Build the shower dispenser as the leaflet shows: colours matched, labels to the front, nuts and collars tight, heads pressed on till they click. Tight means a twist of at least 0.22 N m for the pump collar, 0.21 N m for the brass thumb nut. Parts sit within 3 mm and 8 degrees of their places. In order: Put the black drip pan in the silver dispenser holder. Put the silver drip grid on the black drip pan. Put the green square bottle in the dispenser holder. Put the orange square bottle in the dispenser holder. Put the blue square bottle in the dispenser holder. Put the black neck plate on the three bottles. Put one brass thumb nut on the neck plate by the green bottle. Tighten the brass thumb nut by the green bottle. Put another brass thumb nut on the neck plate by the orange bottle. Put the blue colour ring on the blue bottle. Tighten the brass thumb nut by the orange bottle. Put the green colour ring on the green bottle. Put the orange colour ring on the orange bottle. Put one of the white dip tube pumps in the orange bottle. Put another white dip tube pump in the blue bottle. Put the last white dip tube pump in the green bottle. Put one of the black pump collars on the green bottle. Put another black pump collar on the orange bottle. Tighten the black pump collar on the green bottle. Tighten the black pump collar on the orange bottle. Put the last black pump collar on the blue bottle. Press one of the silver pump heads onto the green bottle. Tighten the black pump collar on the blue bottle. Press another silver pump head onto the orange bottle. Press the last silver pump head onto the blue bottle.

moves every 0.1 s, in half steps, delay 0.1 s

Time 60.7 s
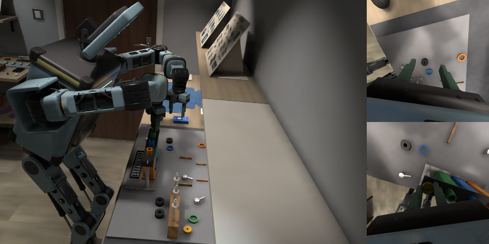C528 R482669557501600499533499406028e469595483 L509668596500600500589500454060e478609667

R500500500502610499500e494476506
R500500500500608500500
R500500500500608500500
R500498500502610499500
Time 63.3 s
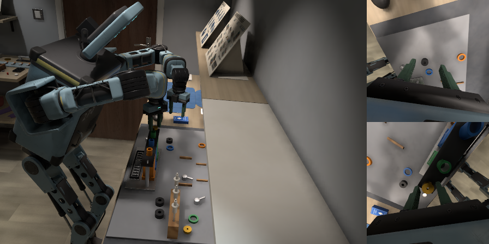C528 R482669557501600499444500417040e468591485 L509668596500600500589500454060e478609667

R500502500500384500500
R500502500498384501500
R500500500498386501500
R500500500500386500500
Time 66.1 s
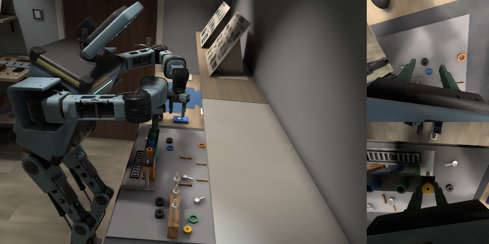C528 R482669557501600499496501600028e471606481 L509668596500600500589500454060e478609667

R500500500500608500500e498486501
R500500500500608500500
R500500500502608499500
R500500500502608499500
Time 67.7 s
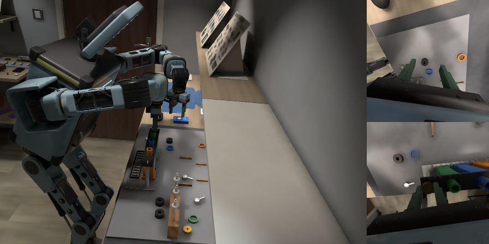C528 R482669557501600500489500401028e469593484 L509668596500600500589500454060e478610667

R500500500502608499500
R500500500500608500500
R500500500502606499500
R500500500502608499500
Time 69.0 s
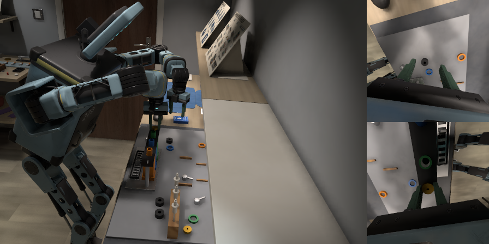C528 R482669557501600499401501489038e466586487 L509668596500600500589500454060e478609667

hold
R500502500500484500500
R500502500500442500500
R500500500500406500500
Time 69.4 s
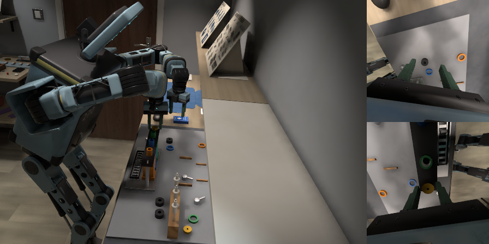C528 R482669557501600499402501478040e467587486 L509668596500600500589500454060e478609667

R500500500500394500500
R500502500500392500500
R500500500499392498500e505516497
R500500500499392498500
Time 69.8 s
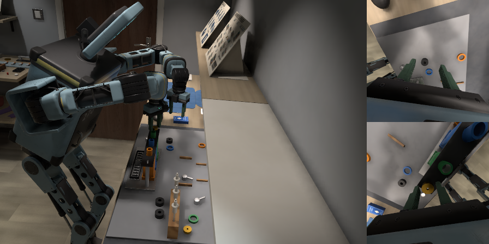C528 R482669557501600500448500414040e468592484 L509668596500600500589500454060e478609667

R500500500498392501500
R500502500498392501500
R500500500500392500500
R500500500500392500500
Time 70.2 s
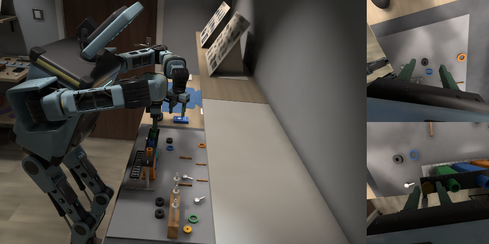C528 R482669557501600499528499404040e470597483 L509668596500600500589500454060e478609667

R500500500500392500500e502508499
R500500500500394500500
R500500500498394501500
R500502500498392501500
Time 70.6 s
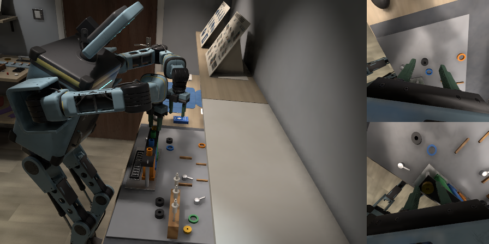C528 R482669557501600500589499455040e470600482 L509668596500600500589500454060e478609667

R500500500500392500500
R500500500500392500500
R500500500500392500500
R500500500500392500500
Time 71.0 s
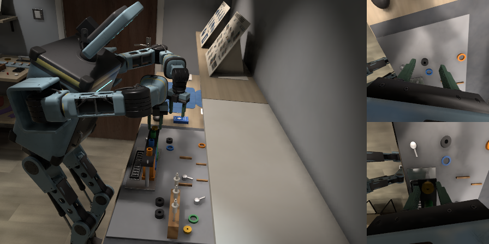C528 R482669557501600500594499535040e471603481 L509668596500600500589500454060e478609667

R500500500498394501500
R500500500498394501500
R500500500500392500500e501504502
R500500500500392500500
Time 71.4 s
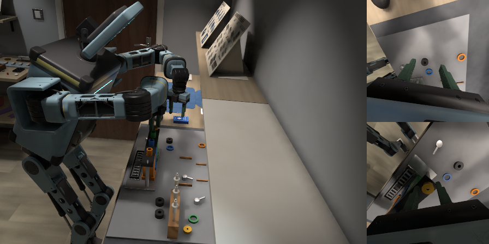C528 R482669557501600499539500592040e471605481 L509668596500600500589500454060e478609667

R500500500500392500500
R500500500500392500500
R500500500498392501500
R500500500497392499500
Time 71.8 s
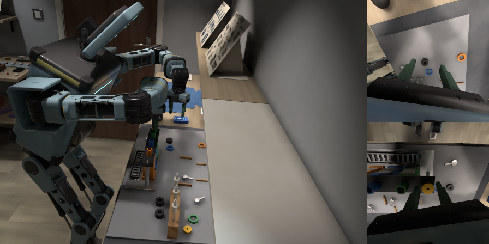C528 R482669557501600500458500591040e471608481 L509668596500600500589500454060e478609667

R500500500499392498500
R500500500500410500460e500500500
R500500500500452500500
R500500500500486500500
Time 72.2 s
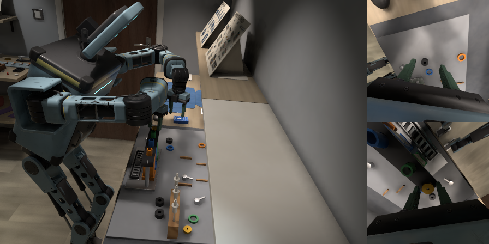C528 R482669557501600500409501542030e471608480 L509668596500600500589500454060e478609667

hold
R500500500500518500500
R500500500500560500500
R500500500500594500500
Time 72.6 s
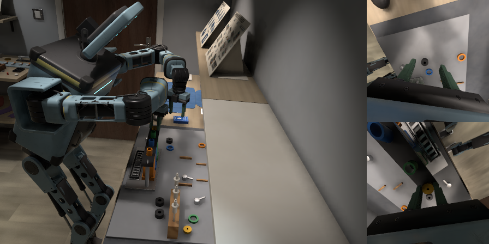C528 R482669557501600500413501550028e471608481 L509668596500600500589500454060e478609667

R500500500500606500500
R500500500500606500500
R500500500502608499500e499490503
R500500500502608499500
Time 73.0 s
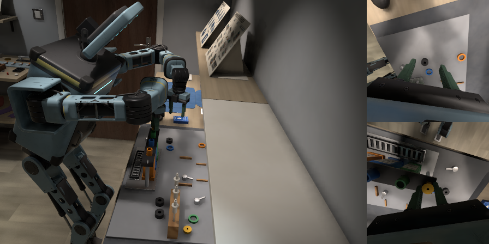C528 R482669557501600499475501597028e471607481 L509668596500600500589500454060e478609667

R500500500502608499500
R500500500502608499500e498488501
R500500500502608499500
R500500500502608499500
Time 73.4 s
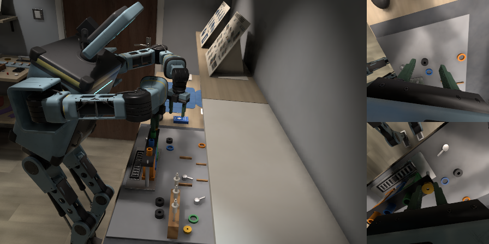C528 R482669557501600499554500584028e471604481 L509668596500600500589500454060e478609667

R500500500502608499500
R500500500502608499500e497482499
R500500500502608499500
R500500500501606497500
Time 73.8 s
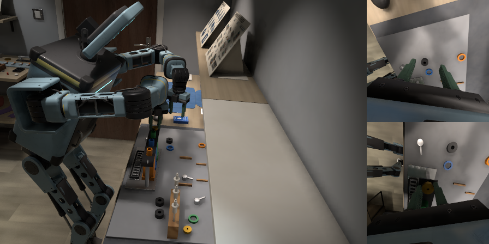C528 R482669557500600500599500517028e470602482 L509668596500600500589500454060e478609667

R500500500499606498500
R500500500500608500500
R500500500502608499500
R500500500502608499500
